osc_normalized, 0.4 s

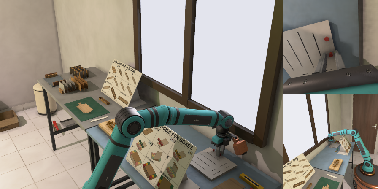R 870 30 36, 0 0 -100, 97 25 0, 24. Base. Camera -23 -1205 1115, 29 85 -43, 94 -34 -2

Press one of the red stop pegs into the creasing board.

[0.001, 0.000, -0.001, 0.000, 0.000, 0.000, 0.99, 0.000, 0.000, 0.000]
